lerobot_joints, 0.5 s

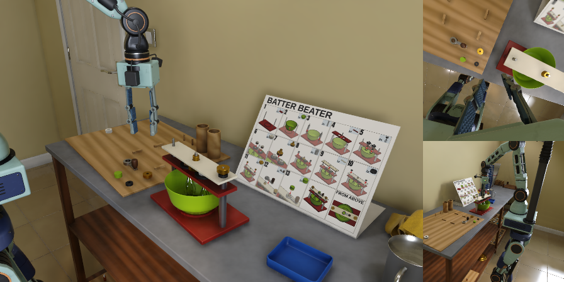R joints -2 12 -23 117 6 52 121, 407 -128 229, 1 0 -100, 56 -83 0, 46. Torso joints 436. Base. Camera -59 -905 559, 63 67 -39, 73 -68 0
{"j1.pos": -1.9, "j2.pos": 11.6, "j3.pos": -23.3, "j4.pos": 117.4, "j5.pos": 6.4, "j6.pos": 51.7, "j7.pos": 120.9, "grip.pos": 34, "t1.pos": 435.7, "forward.pos": 0.0, "left.pos": 0.0, "turn_left.pos": 0.0}

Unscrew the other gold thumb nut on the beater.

{"j1.pos": 8.4, "j2.pos": 23.4, "j3.pos": -29.9, "j4.pos": 102.1, "j5.pos": 13.6, "j6.pos": 58.1, "j7.pos": 141.9, "grip.pos": 34, "t1.pos": 435.8, "forward.pos": -0.1, "left.pos": -0.2, "turn_left.pos": 0.0}
